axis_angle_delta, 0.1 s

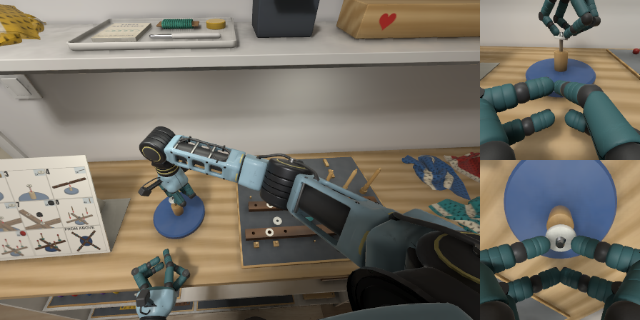R 528 -2 89, -1 0 -100, 91 42 0, 17, tips 19 -16 108, 19 17 108, -19 6 108, -19 -6 108. L 375 71 72, 94 -34 -5, -34 -94 1, 0, tips 1 0 132, 19 -13 106, -19 -13 105, -19 13 105. Base. Head -24 46. Camera 126 -33 624, 64 -28 -72, -41 -91 0

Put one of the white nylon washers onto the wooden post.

right position: 0.0 0.0 -0.9; gripper: 0.2; thumb: 0.0 0.2 -0.1; index: 0.0 -0.2 -0.2; middle: 0.0 -0.3 -0.2; ring: 0.0 0.3 -0.2
left rotation: 0.99 -0.11 -0.03 0.1; gripper: 0.0; thumb: 0.0 0.0 0.0; index: 0.0 0.0 0.0; middle: 0.0 0.0 0.0; ring: 0.0 0.0 0.0
base: 0.0 0.0 0.0
